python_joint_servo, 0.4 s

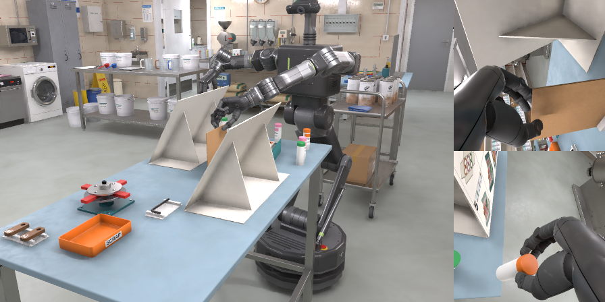R joints 50 79 -38 134 -120 85 -120, 387 -327 1042, 0 0 -100, 98 -18 0, 23, tips 15 28 124, 24 65 125, 6 66 126, -10 43 56, -22 42 51. L joints 99 11 -132 41 8 17 52, 779 91 1035, 79 7 -61, -15 99 -8, 18, tips 16 -30 124, 24 -63 125, 6 -63 125, -10 -40 66, -21 -39 60. Torso joints 329. Base. Camera 1825 1023 1380, -72 -62 -30, -65 76 -1
right.servo_j([0.865, 1.371, -0.671, 2.336, -2.101, 1.476, -2.093])
right.gripper.move(0.023)
right.move_thumb(0.015, 0.028, 0.124)
right.move_index(0.024, 0.065, 0.125)
right.move_middle(0.006, 0.066, 0.126)
right.move_ring(-0.010, 0.043, 0.056)
right.move_little(-0.022, 0.042, 0.051)
left.servo_j([1.730, 0.190, -2.307, 0.708, 0.136, 0.295, 0.916])
left.gripper.move(0.018)
left.move_thumb(0.016, -0.030, 0.124)
left.move_index(0.024, -0.063, 0.125)
left.move_middle(0.006, -0.063, 0.125)
left.move_ring(-0.010, -0.040, 0.066)
left.move_little(-0.021, -0.039, 0.060)
torso.move(0.329)
base.move(0.000, 0.000, 0.000)

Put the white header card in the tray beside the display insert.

right.servo_j([0.864, 1.372, -0.672, 2.337, -2.102, 1.475, -2.092])
right.gripper.move(0.008)
right.move_thumb(0.016, 0.045, 0.119)
right.move_index(0.023, 0.058, 0.123)
right.move_middle(0.006, 0.056, 0.122)
right.move_ring(-0.010, 0.042, 0.056)
left.servo_j([1.669, 0.161, -2.277, 0.604, 0.116, 0.337, 0.903])
left.gripper.move(0.008)
left.move_thumb(0.015, -0.034, 0.123)
left.move_index(0.023, -0.060, 0.125)
left.move_middle(0.006, -0.061, 0.125)
left.move_ring(-0.010, -0.040, 0.065)
left.move_little(-0.021, -0.039, 0.059)
